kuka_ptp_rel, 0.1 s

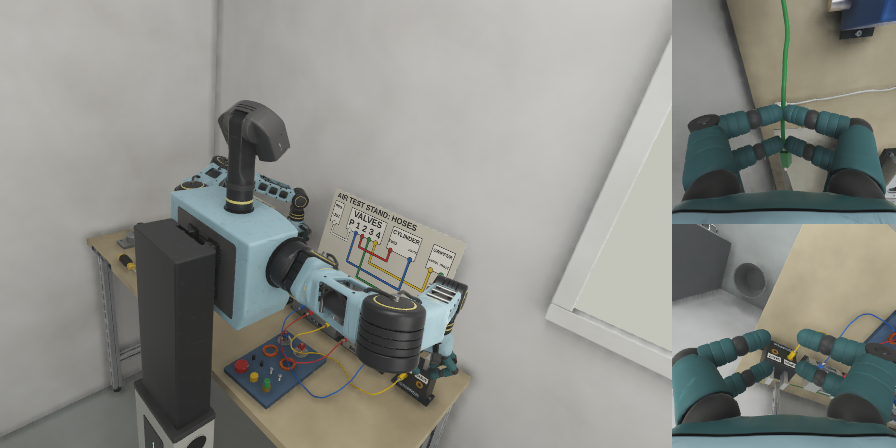R joints 57 122 -66 132 -81 75 72, 270 -449 221, 0 0 -100, -50 87 0, 22, tips 19 -19 109, 19 19 109, -19 19 109, -19 -19 109. L joints 95 48 -113 81 94 -72 27, 543 304 131, 2 3 -100, -100 9 -2, 0, tips 19 6 110, 19 -8 110, -19 -8 110, -19 8 110. Torso joints 830. Base. Camera -439 -681 856, 72 57 -39, 66 -73 15

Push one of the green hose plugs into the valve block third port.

R: GRIP(22.2)
L: PTP_REL {A1 2.45, A2 0.88, A3 0.29, A4 2.19, A5 -1.29, A6 -2.52, A7 -1.35}
L: GRIP(0.5)
L: SET_index({index_x 0.0, index_y 0.5, index_z -1.0})
